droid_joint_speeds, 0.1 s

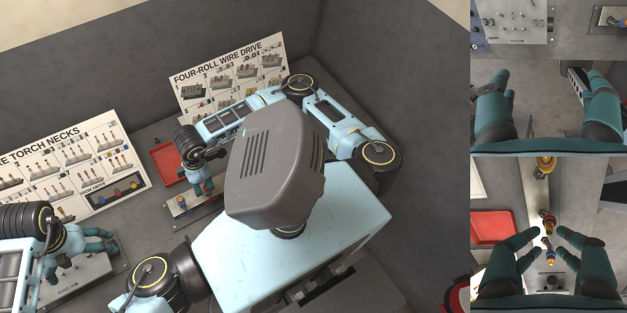R joints 78 9 -90 101 -102 90 95, 358 55 163, 0 -1 -100, -100 4 0, 22, tips 19 -20 131, 19 19 131, -19 20 131, -19 -19 131. L joints 63 125 -43 142 -62 92 -66, 244 375 333, 0 0 -100, 0 -100 0, 112, tips 19 66 131, 19 -66 131, -19 -66 131, -19 66 131. Torso joints 782. Base. Camera -88 165 1079, 45 -23 -86, -49 -87 -2

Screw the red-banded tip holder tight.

[0.08, 0.04, -0.08, 0.14, 0.06, -0.07, -1.49, 0.80, 0.000, 0.000, 0.000, 0.000, 0.000, 0.000, 0.000, 0.000, 0.000, 0.000, 0.000, 0.000, 0.00, 0.00, 0.00, 0.00, 0.00, 0.00, 0.00, 0.00, 0.000, 0.000, 0.000, 0.000, 0.000, 0.000, 0.000, 0.000, 0.000, 0.000, 0.000, 0.000, 0.000, 0.000, 0.000, 0.00]
